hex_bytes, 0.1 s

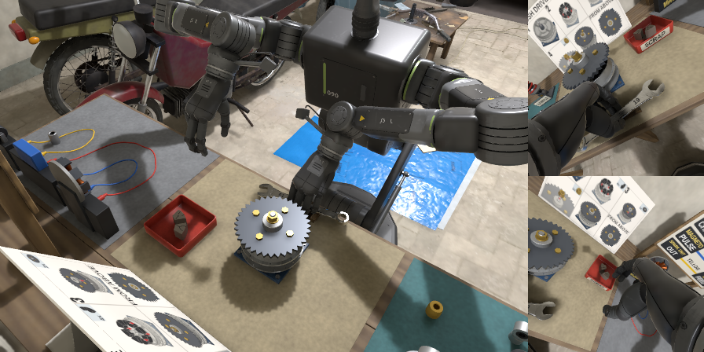R -112 531 645, 0 100 0, -59 0 -80, 59, tips 15 10 124, 24 83 125, 6 84 125, -10 40 66, -21 39 59. L 86 688 607, -11 99 3, 60 4 80, 16, tips 15 -31 124, 20 -63 125, 4 -61 125, -13 -58 122, -28 -59 110. Base. Camera 713, 0 70 71, 100 0 0

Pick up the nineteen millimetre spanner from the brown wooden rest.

80080080080080080063F8008008008008008008008008008008008008008008008027FD7F4800800800FDA800800800800800800800800800800800800800800800800800800
